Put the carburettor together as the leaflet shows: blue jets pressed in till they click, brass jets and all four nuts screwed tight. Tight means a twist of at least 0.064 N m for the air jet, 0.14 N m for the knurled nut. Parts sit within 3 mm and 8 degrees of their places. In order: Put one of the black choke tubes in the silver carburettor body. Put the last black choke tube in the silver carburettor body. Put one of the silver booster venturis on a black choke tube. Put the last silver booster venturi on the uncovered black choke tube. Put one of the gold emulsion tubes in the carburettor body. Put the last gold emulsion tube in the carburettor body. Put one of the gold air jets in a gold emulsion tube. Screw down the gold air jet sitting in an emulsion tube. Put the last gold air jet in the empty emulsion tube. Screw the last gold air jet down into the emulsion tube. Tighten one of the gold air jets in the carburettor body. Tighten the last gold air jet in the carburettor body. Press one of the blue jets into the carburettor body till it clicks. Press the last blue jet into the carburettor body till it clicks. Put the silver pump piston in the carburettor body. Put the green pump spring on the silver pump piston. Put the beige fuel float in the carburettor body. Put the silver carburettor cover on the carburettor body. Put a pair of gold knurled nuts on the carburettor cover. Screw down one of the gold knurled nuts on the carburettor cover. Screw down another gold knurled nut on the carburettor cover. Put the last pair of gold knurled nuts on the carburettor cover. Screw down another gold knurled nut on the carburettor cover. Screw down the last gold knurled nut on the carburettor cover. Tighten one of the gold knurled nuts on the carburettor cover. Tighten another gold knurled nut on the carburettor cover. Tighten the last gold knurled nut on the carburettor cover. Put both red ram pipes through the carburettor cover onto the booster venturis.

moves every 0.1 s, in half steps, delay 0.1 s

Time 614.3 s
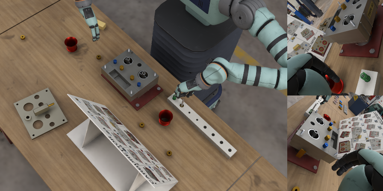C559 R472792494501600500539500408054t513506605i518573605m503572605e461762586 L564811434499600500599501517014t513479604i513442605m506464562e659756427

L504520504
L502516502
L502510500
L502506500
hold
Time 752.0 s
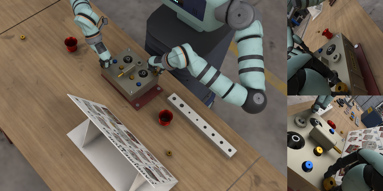C559 R486803463500600500558500419001t503529604i522547605m505538558e458787546 L535802456500600500592500461008t513477605i513450606m505462552e618773411

Rt510507498i496493497
Rt510508497i495493496
Rt511509497i495492496
Ri495491496
Rt509511497
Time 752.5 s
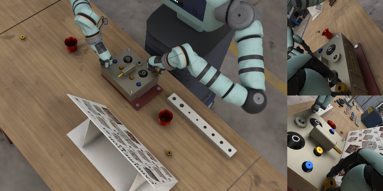C559 R486803463500600500558500419006t508525604i517550605m505538558e458787546 L535802456500600500592500461008t513477605i513450606m505462552e618773411

Ri499490497
Rt503499499i499502500
Rt503496499i500505500
Rt501496500
Rt496497500i503503500
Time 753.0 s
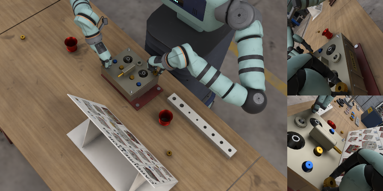C559 R486803463500600500558500419011t513522604i513554605m505538558e458787546 L535802456500600500592500461008t513477605i513450606m505462552e618773411

Rt490501500i508499500
Rt487505500i511496500
Rt489506500i510494500
Rt496508500i504493499
Rt504510499i498490498
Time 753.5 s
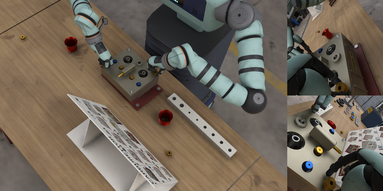C559 R486803463500600500558500419007t500525604i525551606m505538558e458787546 L535802456500600500592500461008t513477605i513450606m505462552e618773411

Rt509512499i494488497
Rt510507499i495492498
hold
Rt509507498i496493497
Rt509507498
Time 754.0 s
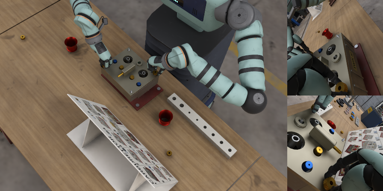C559 R486803463500600500558500419001t503528604i522547606m505538558e458787546 L535802456500600500592500461008t513477605i513450606m505462552e618773411

Rt510508497i495493496
Rt511508497i495492496
Rt511509497i495492496
hold
Rt508511497i498490497
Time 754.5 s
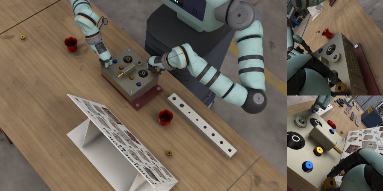C559 R486803463500600500558500419007t509525604i516551605m505538558e458787546 L535802456500600500592500461008t513477605i513450606m505462552e618773411

Rt504500500i498501500
Rt503497500i498503500
Rt502496500i499505500
R500498502t499497500i501503500
Rt493499500i506501500
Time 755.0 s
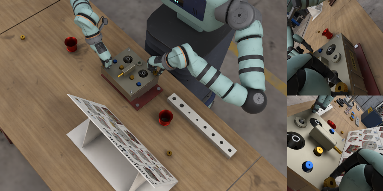C559 R486803463500600500558500419012t513522604i513555606m505538558e458787546 L535802456500600500592500461008t513477605i513450606m505462552e618773411

Rt488503500i511497500
Rt487506500i512494500
Rt493507499i507493499 Lt502489497
Rt501509499i500492498
Rt507511498i495489497
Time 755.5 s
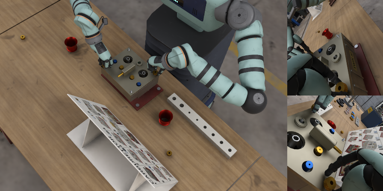C559 R486803463500600500558500419005t500526604i525549605m505538558e458787546 L535802456500600500592500461008t513477605i513450606m505462552e618773411

Rt509511498i494489497
Rt509507499i495493498
hold
hold
Rt509507499
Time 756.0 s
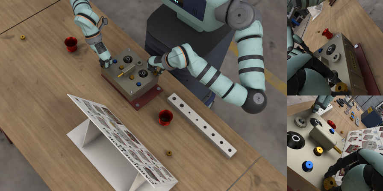C559 R486803463500600500558500419002t503528604i521548606m505538558e458787546 L535802456500600500592500460008t513477605i513450606m505462552e618773411

Ri497493497
Rt509507498i496493497
Rt509508498
hold
hold
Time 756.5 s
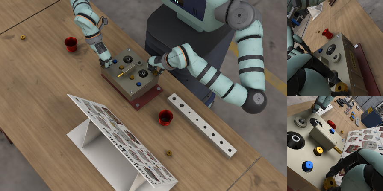C559 R486803463500600500558500419005t506526604i519550606m505538558e458787546 L535802456500600500592500460008t513477605i513450606m505462552e618773411

Rt500498499i500502499
Rt499496499i501505499
Ri502504500
Rt497499500i504502500
Rt495502500i505498500
